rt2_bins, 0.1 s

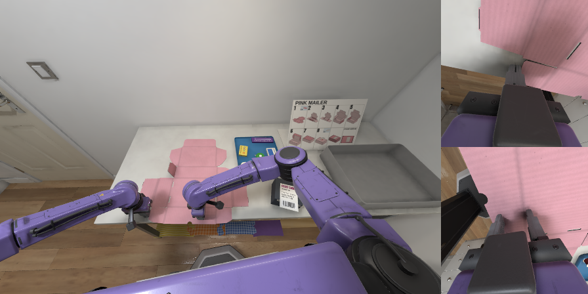R 339 40 15, 0 0 -100, 99 -16 0, 50. L 369 290 14, -5 1 -100, -7 -100 -1, 1. Base. Head -9 50. Camera 123 -14 727, 63 -10 -77, -16 -99 0

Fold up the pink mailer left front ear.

0 128 128 128 128 128 128 120 128 127 128 127 136 128 238 128 128 128 128 128
